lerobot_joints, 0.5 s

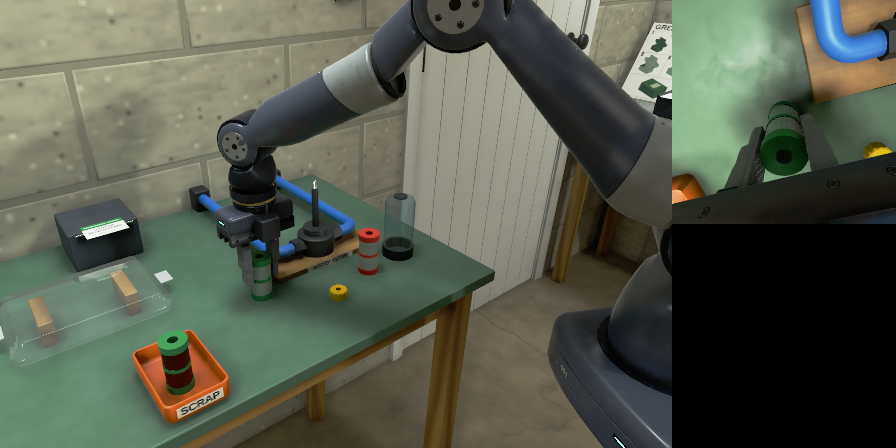R joints 33 58 61 0 62 -151, 541 -313 846, 0 0 -100, -89 -46 0, 35. Torso joints 483. Base. Camera 555 407 1305, -17 -87 -47, -98 19 -1
{"j1.pos": 33.1, "j2.pos": 57.9, "j3.pos": 60.6, "j4.pos": 0.1, "j5.pos": 61.5, "j6.pos": -150.6, "grip.pos": 32, "t1.pos": 482.7, "forward.pos": 0.0, "left.pos": 0.0, "turn_left.pos": 0.0}

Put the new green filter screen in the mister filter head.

{"j1.pos": 34.0, "j2.pos": 52.0, "j3.pos": 59.4, "j4.pos": 0.1, "j5.pos": 68.6, "j6.pos": -151.5, "grip.pos": 0, "t1.pos": 482.7, "forward.pos": 0.0, "left.pos": 0.0, "turn_left.pos": 0.0}
